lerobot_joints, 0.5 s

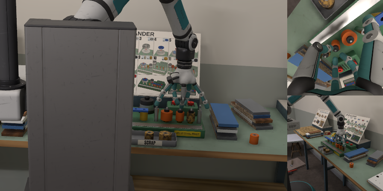R joints 44 46 96 0 38 -36, 467 -389 81, 0 0 -100, 99 -13 0, 28, tips 0 -22 146, 98 -32 140, 13 17 146, -13 18 146, -99 -32 140. Torso joints 830. Base. Camera -1178 -19 646, 94 -12 -31, -11 -99 5
{"j1.pos": 43.8, "j2.pos": 46.1, "j3.pos": 95.8, "j4.pos": 0.0, "j5.pos": 38.0, "j6.pos": -36.2, "grip.pos": 17, "thumb_x.pos": 0.0, "thumb_y.pos": -21.6, "thumb_z.pos": 146.3, "index_x.pos": 98.3, "index_y.pos": -31.9, "index_z.pos": 139.7, "middle_x.pos": 12.8, "middle_y.pos": 17.2, "middle_z.pos": 145.9, "ring_x.pos": -12.9, "ring_y.pos": 18.3, "ring_z.pos": 146.0, "little_x.pos": -98.6, "little_y.pos": -31.9, "little_z.pos": 139.9, "t1.pos": 830.0, "forward.pos": 0.0, "left.pos": 0.0, "turn_left.pos": 0.0}

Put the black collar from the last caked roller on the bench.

{"j1.pos": 46.9, "j2.pos": 49.9, "j3.pos": 89.4, "j4.pos": -0.1, "j5.pos": 40.6, "j6.pos": -39.3, "grip.pos": 18, "thumb_x.pos": 0.0, "thumb_y.pos": -22.4, "thumb_z.pos": 146.3, "index_x.pos": 112.5, "index_y.pos": -36.2, "index_z.pos": 129.3, "middle_x.pos": 13.1, "middle_y.pos": 18.2, "middle_z.pos": 146.8, "ring_x.pos": -12.7, "ring_y.pos": 17.9, "ring_z.pos": 146.8, "little_x.pos": -112.6, "little_y.pos": -36.1, "little_z.pos": 129.3, "t1.pos": 830.0, "forward.pos": 0.0, "left.pos": 0.0, "turn_left.pos": 0.0}
